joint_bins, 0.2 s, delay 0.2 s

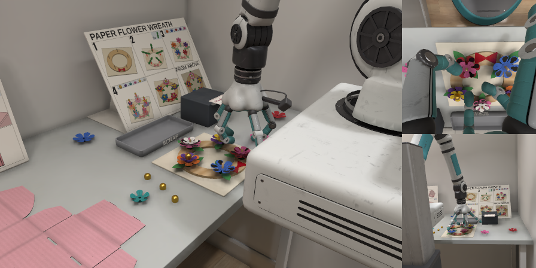R joints 27 23 138 2 19 -63, 371 -154 63, 1 1 -100, 82 57 1, 45, tips 0 -31 133, 112 -36 129, 18 25 133, -18 25 133, -112 -37 130. Torso joints 705. Base. Camera 16 496 442, 53 -72 -45, -80 -60 3

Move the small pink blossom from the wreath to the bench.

128 128 128 128 128 128 74 128 128 128 128 128 128 128 128 128 128 128 128 128 128 128 128 128 128 128
